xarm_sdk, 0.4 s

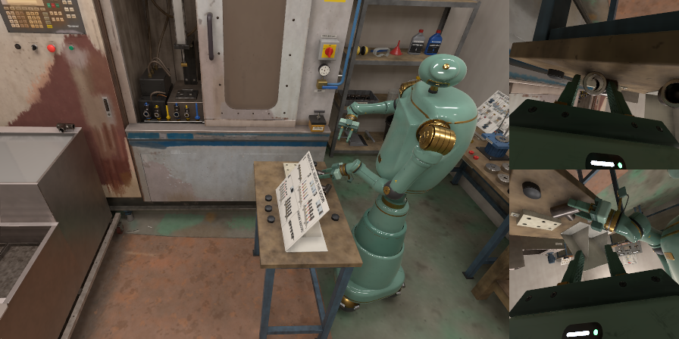R 311 -216 1063, 23 81 -54, -96 28 0, 39. L 397 -95 883, 81 -23 -54, 28 96 0, 49. Base. Camera 548 1391 1991, 13 -78 -61, -98 -19 3
right.set_servo_cartesian([310.6, -216.0, 1063.0, 180.0, 57.2, -106.1])
right.set_gripper_position(301)
left.set_servo_cartesian([396.6, -95.2, 882.9, 179.9, 57.0, 163.8])
left.set_gripper_position(380)
base.move(0.0, 0.0, 0.0)

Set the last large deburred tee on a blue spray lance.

right.set_servo_cartesian([310.6, -216.0, 1063.1, 180.0, 57.2, -106.0])
left.set_servo_cartesian([397.0, -95.6, 882.0, 180.0, 57.0, 163.9])
left.set_gripper_position(3)
base.move(0.0, -0.1, 0.0)
